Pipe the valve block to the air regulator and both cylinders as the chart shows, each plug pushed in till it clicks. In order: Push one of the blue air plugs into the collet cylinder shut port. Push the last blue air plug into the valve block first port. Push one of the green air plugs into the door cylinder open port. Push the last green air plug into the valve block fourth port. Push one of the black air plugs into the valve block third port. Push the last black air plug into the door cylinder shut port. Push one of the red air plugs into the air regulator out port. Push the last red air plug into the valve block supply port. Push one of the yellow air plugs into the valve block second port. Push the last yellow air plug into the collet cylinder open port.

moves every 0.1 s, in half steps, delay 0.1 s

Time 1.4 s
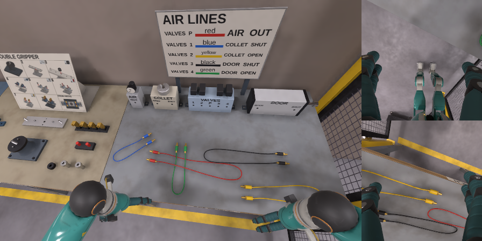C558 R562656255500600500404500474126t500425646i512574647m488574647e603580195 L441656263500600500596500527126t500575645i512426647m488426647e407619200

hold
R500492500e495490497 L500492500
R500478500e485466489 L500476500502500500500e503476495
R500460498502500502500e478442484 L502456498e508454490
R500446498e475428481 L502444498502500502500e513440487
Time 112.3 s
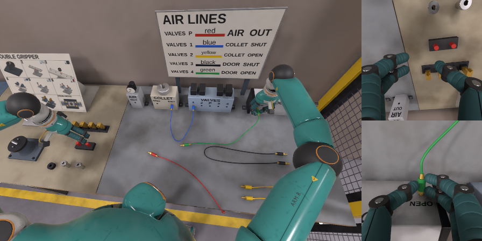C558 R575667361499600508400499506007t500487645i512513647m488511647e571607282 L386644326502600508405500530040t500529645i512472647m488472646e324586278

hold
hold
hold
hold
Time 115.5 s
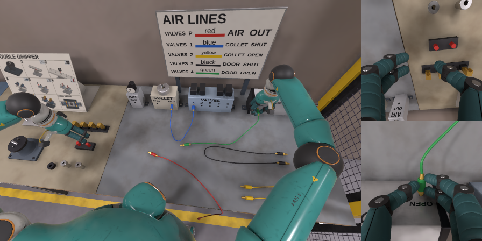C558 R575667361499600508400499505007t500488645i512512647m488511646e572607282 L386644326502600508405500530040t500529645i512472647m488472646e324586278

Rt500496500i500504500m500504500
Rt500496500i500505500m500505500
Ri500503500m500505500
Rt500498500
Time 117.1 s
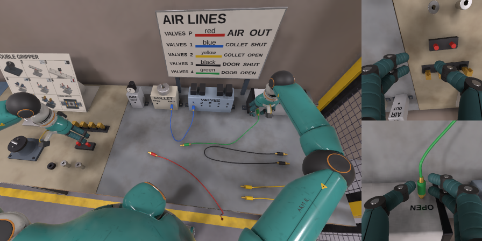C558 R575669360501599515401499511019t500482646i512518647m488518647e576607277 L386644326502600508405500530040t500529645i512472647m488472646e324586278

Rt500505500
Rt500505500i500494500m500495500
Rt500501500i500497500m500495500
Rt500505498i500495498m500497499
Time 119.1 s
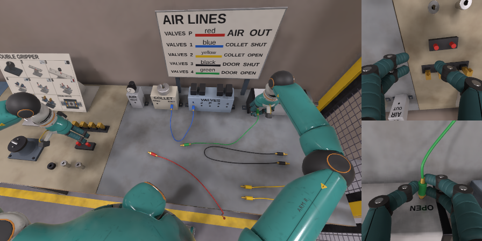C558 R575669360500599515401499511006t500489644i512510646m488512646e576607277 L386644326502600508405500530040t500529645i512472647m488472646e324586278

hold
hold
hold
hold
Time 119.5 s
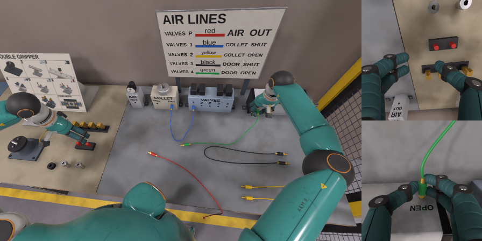C558 R575669360500599515401499511006t500489644i512510646m488512646e576607277 L386644326502600508405500530040t500529645i512472647m488472646e324586278

hold
hold
hold
hold
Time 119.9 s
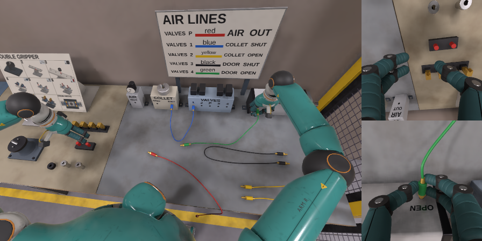C558 R575669360500599515401499511006t500489644i512510646m488512646e576607277 L386644326502600508405500530040t500529645i512472647m488472646e324586278

hold
hold
hold
hold
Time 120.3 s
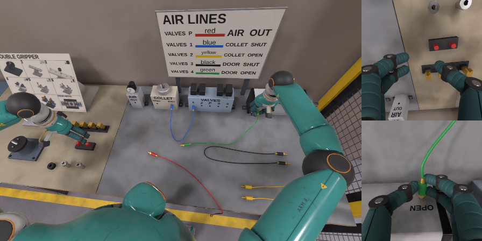C558 R575669360500599515401499511006t500489644i512510646m488512646e576607277 L386644326502600508405500530040t500529645i512472647m488472646e324586278

hold
hold
hold
hold
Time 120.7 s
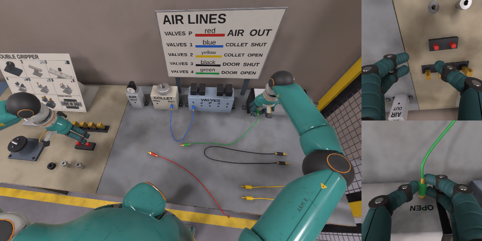C558 R575669360500599515401499511006t500489644i512510646m488512646e576607277 L386644326502600508405500530040t500529645i512472647m488472646e324586278

hold
hold
hold
hold
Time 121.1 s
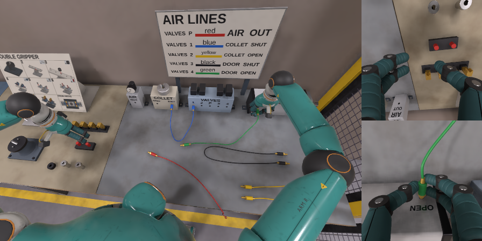C558 R575669360500599515401499511006t500489644i512510646m488512646e576607277 L386644326502600508405500530040t500529645i512472647m488472646e324586278

hold
hold
hold
hold
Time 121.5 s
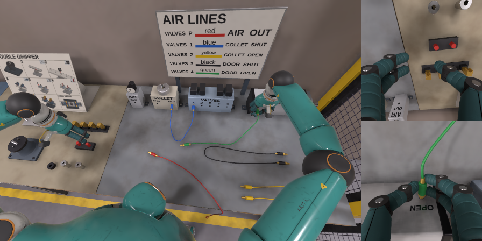C558 R575669360500599515401499511006t500489644i512510646m488512646e576607277 L386644326502600508405500530040t500529645i512472647m488472646e324586278

hold
hold
hold
hold
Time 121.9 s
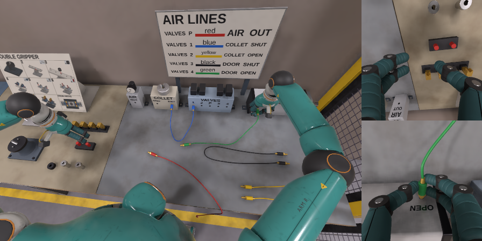C558 R575669360500599515401499511006t500489644i512510646m488512646e576607277 L386644326502600508405500530040t500529645i512472647m488472646e324586278

hold
hold
R501498502
R501498504
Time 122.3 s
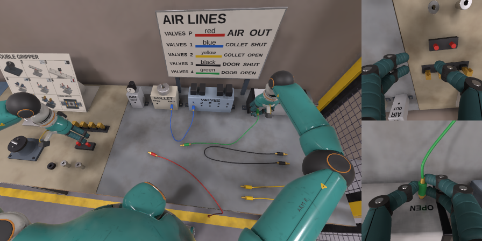C558 R575669360500599515401499511006t500489644i512511646m488512646e576607277 L386644326502600508405500530040t500529645i512472647m488472646e324586278

R500498507
R502500509
R501500512
R503498513502500499500
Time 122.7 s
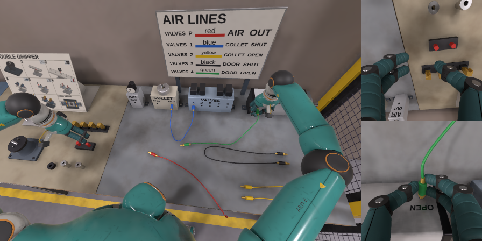C558 R575669360500599514401499511006t500489644i512511646m488512646e575607278 L386644326502600508405500530040t500529645i512472647m488472646e324586278

R501498514
R502500516
R502498516
R501498517
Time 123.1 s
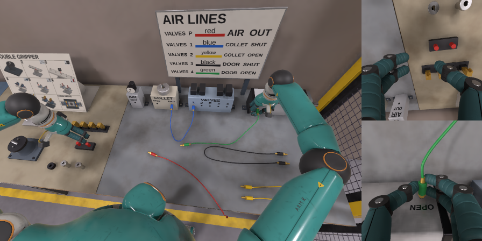C558 R575669361501599514401499510006t500489644i512511646m488512646e574608279 L386644326502600508405500530040t500529645i512472647m488472646e324586278

R501498517
R501498514
hold
hold
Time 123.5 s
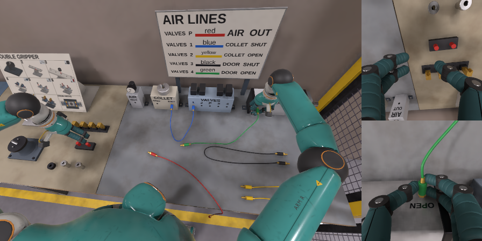C558 R575669362501599514401499510006t500489644i512511646m488512646e574608279 L386644326502600508405500530040t500529645i512472647m488472646e324586278

hold
hold
hold
hold
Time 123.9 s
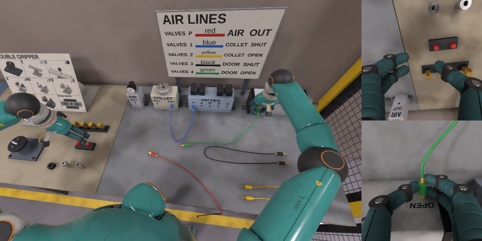C558 R575669362501599514401499510006t500489644i512511646m488512646e574608279 L386644326502600508405500530040t500529645i512472647m488472646e324586278

hold
hold
hold
hold
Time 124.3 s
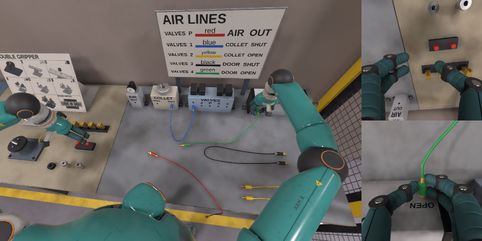C558 R575669362501599514401499510006t500489644i512511646m488512646e574608279 L386644326502600508405500530040t500529645i512472647m488472646e324586278

hold
hold
hold
hold
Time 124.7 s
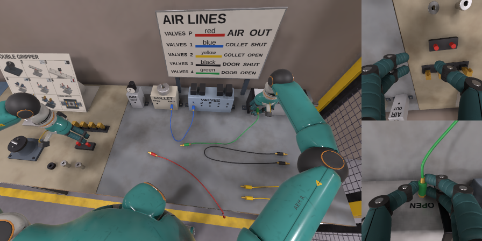C558 R575669362501599514401499510006t500489644i512511646m488512646e574608279 L386644326502600508405500530040t500529645i512472647m488472646e324586278

hold
hold
hold
hold
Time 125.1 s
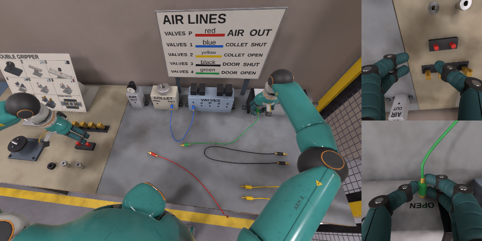C558 R575669362501599514401499510006t500489644i512511646m488512646e574608279 L386644326502600508405500530040t500529645i512472647m488472646e324586278

hold
hold
hold
hold
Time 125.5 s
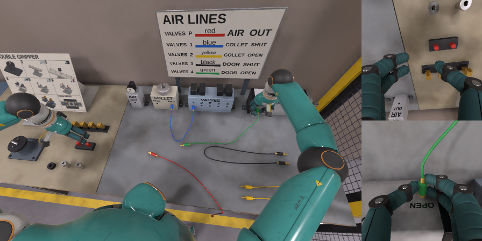C558 R575669362501599514401499510006t500489644i512511646m488512646e574608279 L386644326502600508405500530040t500529645i512472647m488472646e324586278

hold
hold
hold
hold
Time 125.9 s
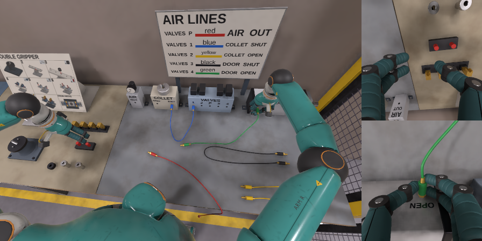C558 R575669362501599514401499510006t500489644i512511646m488512646e574608279 L386644326502600508405500530040t500529645i512472647m488472646e324586278

hold
hold
hold
hold
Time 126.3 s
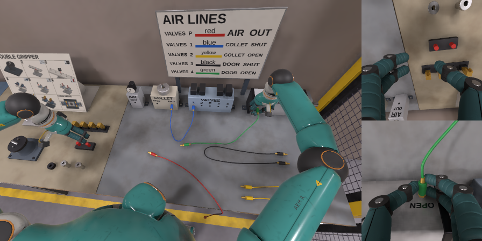C558 R575669362501599514401499510006t500489644i512511646m488512646e574608279 L386644326502600508405500530040t500529645i512472647m488472646e324586278

hold
hold
hold
hold
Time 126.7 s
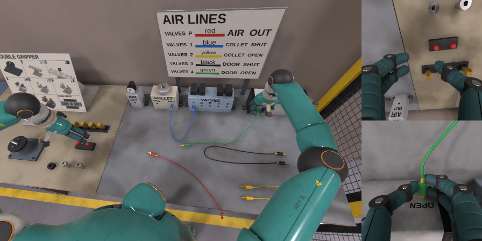C558 R575669362501599514401499510006t500489644i512511646m488512646e574608279 L386644326502600508405500530040t500529645i512472647m488472646e324586278

hold
hold
hold
hold
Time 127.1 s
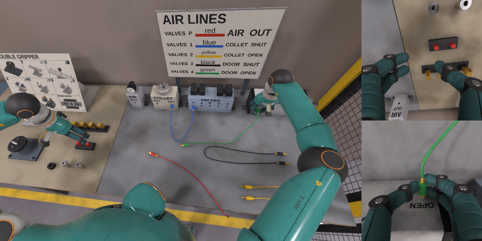C558 R575669362501599514401499510006t500489644i512511646m488512646e574608279 L386644326502600508405500530040t500529645i512472647m488472646e324586278

hold
R499498506
R500498500
R499498496
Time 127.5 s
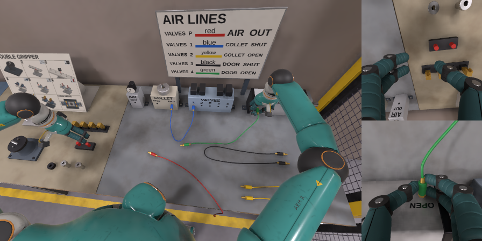C558 R575669362501599515401499510006t500489644i512511646m488512646e574607279 L386644326502600508405500530040t500529645i512472647m488472646e324586278

R498498494
R497498492
hold
hold
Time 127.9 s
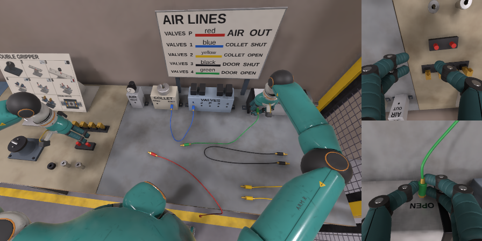C558 R575669361501599515401499510005t500489644i512510646m488512646e575607278 L386644327502600507404500530040t500529645i512472647m488472646e324586278

hold
hold
hold
hold
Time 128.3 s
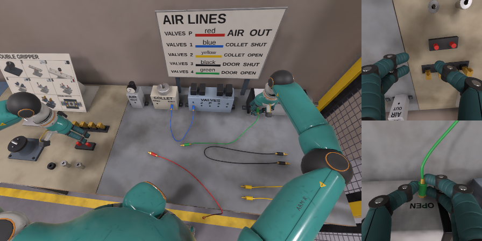C558 R575669361501599516401499511005t500489644i512510646m488512646e575607277 L386644327502600507405500530040t500529645i512472647m488472646e324586278

hold
hold
hold
hold
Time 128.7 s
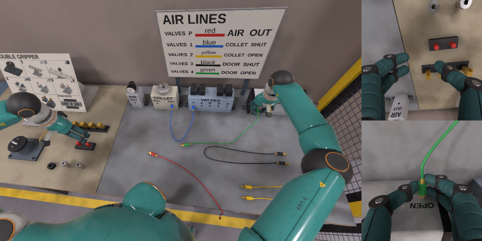C558 R575669361501599516401499511005t500489644i512510646m488512646e575607277 L386644327502600507405500530040t500529645i512472647m488472646e324586278

hold
hold
hold
hold
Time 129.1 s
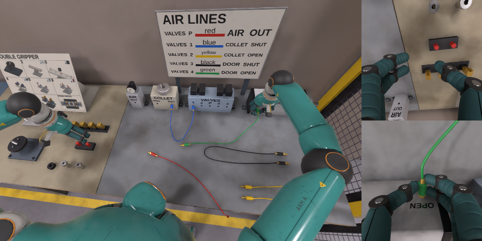C558 R575669361501599516401499511005t500489644i512510646m488512646e575607277 L386644327502600507405500530040t500529645i512472647m488472646e324586278

hold
hold
hold
hold
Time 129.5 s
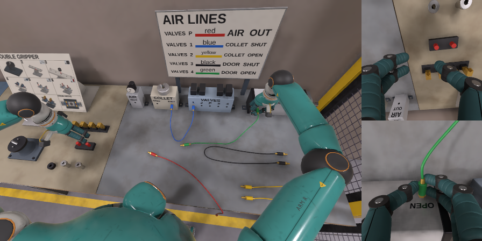C558 R575669361501599516401499511005t500489644i512510646m488512646e575607277 L386644327502600507405500530040t500529645i512472647m488472646e324586278

hold
hold
hold
hold
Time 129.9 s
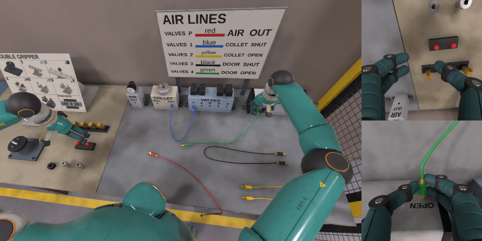C558 R575669361501599516401499511005t500489644i512510646m488512646e575607277 L386644327502600507405500530040t500529645i512472647m488472646e324586278

hold
hold
hold
hold
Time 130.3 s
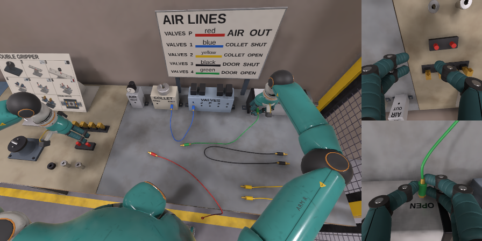C558 R575669361501599516401499511005t500489644i512510646m488512646e575607277 L386644327502600507405500530040t500529645i512472647m488472646e324586278

hold
hold
hold
hold
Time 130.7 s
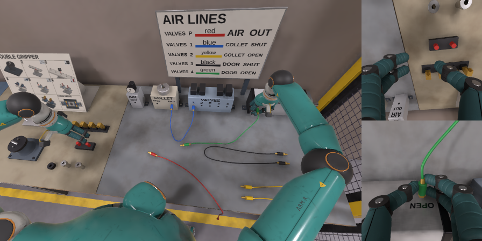C558 R575669361501599516401499511005t500489644i512510646m488512646e575607277 L386644327502600507405500530040t500529645i512472647m488472646e324586278

hold
hold
hold
hold
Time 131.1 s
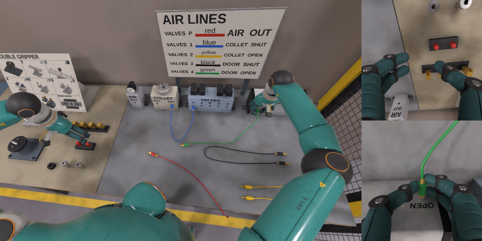C558 R575669361501599516401499511005t500489644i512510646m488512646e575607277 L386644327502600507405500530040t500529645i512472647m488472646e324586278

hold
hold
hold
hold
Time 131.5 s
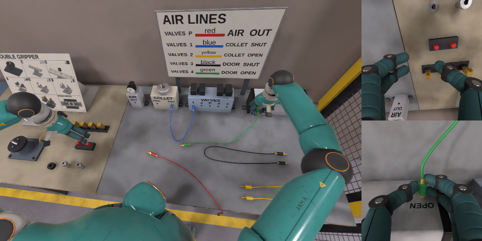C558 R575669361501599516401499511005t500489644i512510646m488512646e575607277 L386644327502600507405500530040t500529645i512472647m488472646e324586278

hold
hold
hold
hold
